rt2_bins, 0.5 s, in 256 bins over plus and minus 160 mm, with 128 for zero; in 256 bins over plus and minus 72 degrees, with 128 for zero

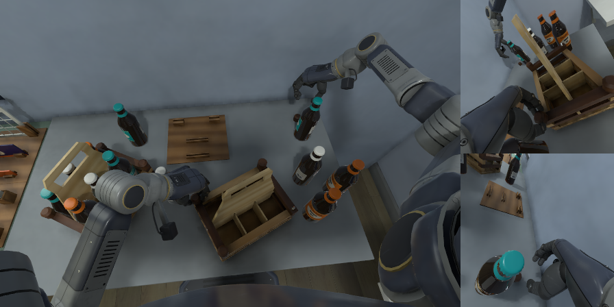R 626 -324 122, 0 0 -100, 54 84 0, 36, tips 15 21 124, 24 72 125, 6 72 125, -10 40 66, -22 39 59. L 308 66 112, 0 0 -100, -53 85 0, 20, tips 14 -28 125, 24 -62 126, 6 -63 125, -10 -43 56, -22 -42 51. Base. Head -6 60. Camera 100 -8 703, 49 -5 -87, -10 -99 0

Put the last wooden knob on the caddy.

0 128 128 102 128 128 128 158 128 128 128 128 128 128 128 128 128 128 128 128 128 128 128 128 128 127 128 128 128 243 128 128 128 128 128 128 128 128 128 128 128 128 128 128 128 128 128 128 128 128
